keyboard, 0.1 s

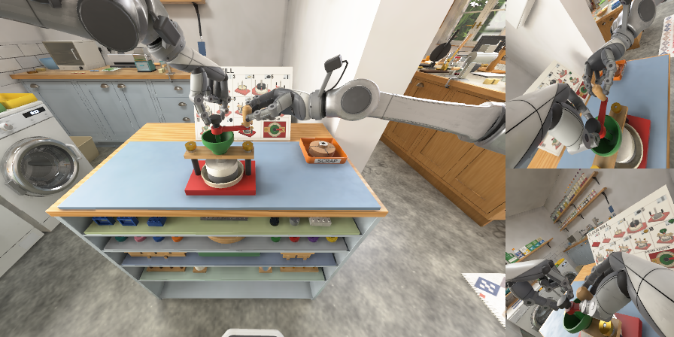R -8 161 415, -92 32 -21, -22 1 98, 16, tips 15 31 134, 27 63 136, 7 64 135, -12 46 60. L -92 161 394, -1 100 0, -66 0 -76, 14, tips 15 -30 134, 17 -72 135, 7 -49 68, -11 -47 60. Camera 382, 0 63 77, 100 0 0

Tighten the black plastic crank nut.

R> x15 L> a1 e9 x14
